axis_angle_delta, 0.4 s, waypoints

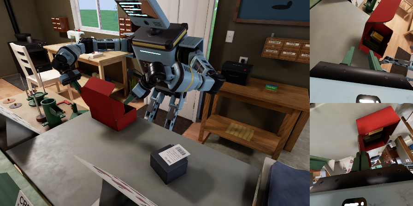R 604 -179 981, -4 71 -70, -99 5 11, 2. L 580 184 1030, 17 -66 -73, -94 -32 8, 41. Base. Camera 1121 714 1424, -72 -50 -48, -58 82 2

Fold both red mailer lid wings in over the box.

right position: 0.0 0.0 0.0; rotation: -0.91 0.01 -0.41 0.3; gripper: 0.4
left position: 0.4 -1.3 -1.8; rotation: -0.25 0.97 0.00 1.4
base: 0.0 0.0 0.0
